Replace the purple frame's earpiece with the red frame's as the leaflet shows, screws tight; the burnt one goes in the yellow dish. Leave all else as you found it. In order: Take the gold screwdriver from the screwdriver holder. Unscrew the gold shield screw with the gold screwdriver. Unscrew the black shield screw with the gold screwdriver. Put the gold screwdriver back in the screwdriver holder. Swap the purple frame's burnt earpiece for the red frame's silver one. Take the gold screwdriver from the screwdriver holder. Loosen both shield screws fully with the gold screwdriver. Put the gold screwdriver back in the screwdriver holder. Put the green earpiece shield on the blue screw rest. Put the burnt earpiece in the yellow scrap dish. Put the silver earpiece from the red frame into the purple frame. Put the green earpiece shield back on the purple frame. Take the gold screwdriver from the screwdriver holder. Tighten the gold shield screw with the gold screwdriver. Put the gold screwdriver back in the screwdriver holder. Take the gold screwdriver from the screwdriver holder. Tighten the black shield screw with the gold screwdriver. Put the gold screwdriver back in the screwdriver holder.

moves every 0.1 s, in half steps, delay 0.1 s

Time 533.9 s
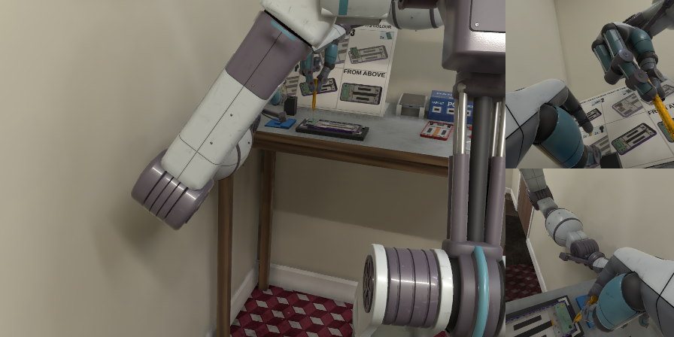C523 R545586609496599489408492461000t522550652i525567654m509556579e661520566 L524594630544536582504591458013t522465654i523418655m509446592e466604468

R500506500500468500500
R500506500500468497500
R500506500500468497500
R499506502501468498500
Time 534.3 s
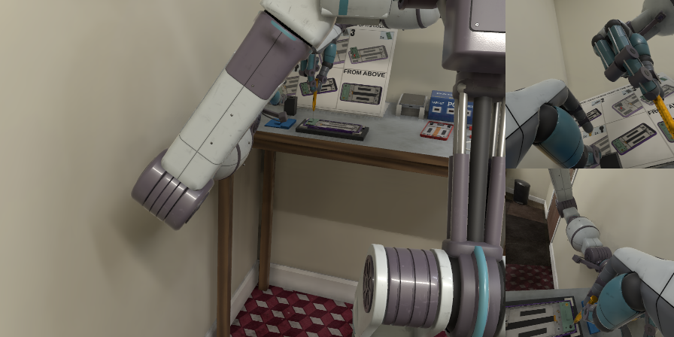C523 R545586609498599489420492441000t522550652i525567654m509556579e652521567 L524594630544536582504591458013t522465654i523418655m509446592e466604468

R499506502501468498500
R500504500500468497500
R498506499500468497500
R498506499501468498500
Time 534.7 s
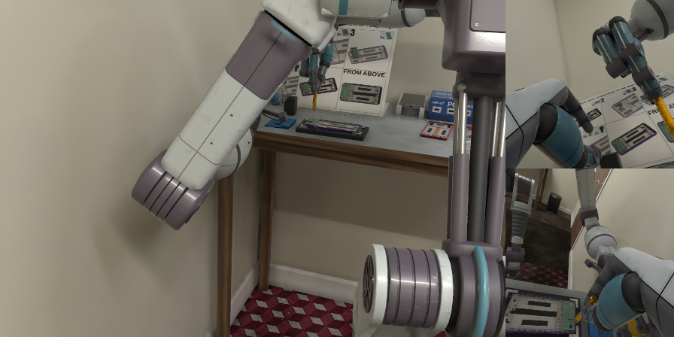C523 R545586608501599489436492424000t522550652i525567654m509556579e643521568 L524594630544536582504591458013t522465654i523418655m509446592e466604468

R500506500501468498500
R500506500498468499500
R500506500500468497500
R500506500501468498500
